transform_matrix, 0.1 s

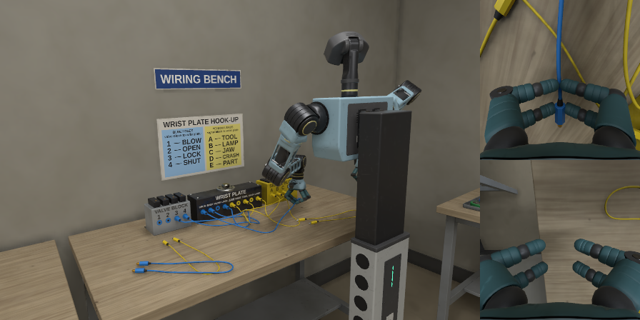R 242 -390 113, -8 1 -100, 0 100 1, 34, tips 19 -25 110, 19 25 109, -19 26 110, -19 -25 109. L 374 -35 34, -3 7 -100, 91 42 0, 0, tips 19 7 110, 19 -9 110, -19 -12 107, -19 13 107. Base. Camera -768 1063 574, 82 -55 -19, -56 -83 -3
right matrix: -0.997 -0.003 -0.083 0.242 -0.004 1.000 0.005 -0.390 0.083 0.006 -0.997 0.113; gripper: 0.034; thumb: 0.019 -0.025 0.110; index: 0.019 0.025 0.109; middle: -0.019 0.026 0.110; ring: -0.019 -0.025 0.109
left matrix: -0.418 0.908 -0.028 0.374 0.905 0.419 0.071 -0.035 0.076 0.004 -0.997 0.034; gripper: 0.000; thumb: 0.019 0.007 0.110; index: 0.019 -0.009 0.110; middle: -0.019 -0.012 0.107; ring: -0.019 0.013 0.107
base: 0.000 0.000 0.000

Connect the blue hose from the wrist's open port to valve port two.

right matrix: -0.997 -0.004 -0.083 0.242 -0.004 1.000 0.004 -0.390 0.083 0.004 -0.997 0.113; thumb: 0.019 -0.026 0.110; index: 0.019 0.026 0.110; ring: -0.019 -0.026 0.109
left matrix: -0.417 0.908 -0.032 0.374 0.905 0.418 0.076 -0.034 0.082 0.003 -0.997 0.073; thumb: 0.019 -0.002 0.101; index: 0.019 0.006 0.098; middle: -0.019 -0.001 0.099; ring: -0.019 0.001 0.099
